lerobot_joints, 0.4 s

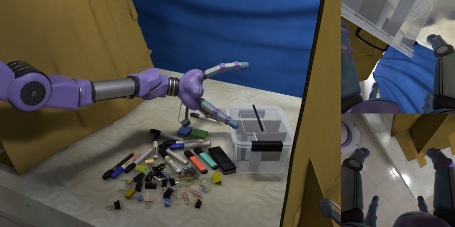R joints 0 57 104 94 -96 94, 536 -473 143, 26 17 -95, 59 -81 2, 195, tips 0 -110 179, 109 0 179, 0 109 179, -109 0 179. L joints 46 1 32 103 -46 -99, 916 109 168, 77 -62 -16, 1 26 -97, 195, tips 0 109 179, 146 0 158, 0 -110 179, -146 0 158. Camera 57 -548 708, 58 64 -50, 74 -67 0
{"right_j1.pos": -0.4, "right_j2.pos": 57.3, "right_j3.pos": 103.7, "right_j4.pos": 93.7, "right_j5.pos": -95.7, "right_j6.pos": 94.0, "right_grip.pos": 100, "right_thumb_x.pos": 0.0, "right_thumb_y.pos": -109.6, "right_thumb_z.pos": 178.9, "right_index_x.pos": 109.4, "right_index_y.pos": -0.1, "right_index_z.pos": 179.0, "right_middle_x.pos": 0.0, "right_middle_y.pos": 109.4, "right_middle_z.pos": 179.0, "right_ring_x.pos": -109.4, "right_ring_y.pos": -0.1, "right_ring_z.pos": 179.0, "left_j1.pos": 45.6, "left_j2.pos": 1.3, "left_j3.pos": 31.8, "left_j4.pos": 103.4, "left_j5.pos": -45.7, "left_j6.pos": -98.6, "left_grip.pos": 100, "left_thumb_x.pos": 0.0, "left_thumb_y.pos": 109.4, "left_thumb_z.pos": 178.7, "left_index_x.pos": 145.7, "left_index_y.pos": 0.0, "left_index_z.pos": 157.6, "left_middle_x.pos": -0.1, "left_middle_y.pos": -109.7, "left_middle_z.pos": 178.8, "left_ring_x.pos": -146.0, "left_ring_y.pos": 0.0, "left_ring_z.pos": 157.6}

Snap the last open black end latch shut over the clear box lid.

{"right_j1.pos": -0.4, "right_j2.pos": 57.3, "right_j3.pos": 103.7, "right_j4.pos": 93.7, "right_j5.pos": -95.6, "right_j6.pos": 94.0, "right_grip.pos": 100, "right_thumb_x.pos": 0.0, "right_thumb_y.pos": -109.6, "right_thumb_z.pos": 178.9, "right_index_x.pos": 109.3, "right_index_y.pos": -0.1, "right_index_z.pos": 179.0, "right_middle_x.pos": 0.0, "right_middle_y.pos": 109.3, "right_middle_z.pos": 179.0, "right_ring_x.pos": -109.3, "right_ring_y.pos": -0.1, "right_ring_z.pos": 179.0, "left_j1.pos": 51.9, "left_j2.pos": -1.2, "left_j3.pos": 19.3, "left_j4.pos": 112.4, "left_j5.pos": -42.4, "left_j6.pos": -112.8, "left_grip.pos": 100, "left_thumb_x.pos": 0.0, "left_thumb_y.pos": 109.1, "left_thumb_z.pos": 178.8, "left_index_x.pos": 145.9, "left_index_y.pos": 0.0, "left_index_z.pos": 157.4, "left_middle_x.pos": -0.1, "left_middle_y.pos": -109.5, "left_middle_z.pos": 178.8, "left_ring_x.pos": -146.3, "left_ring_y.pos": 0.0, "left_ring_z.pos": 157.6}
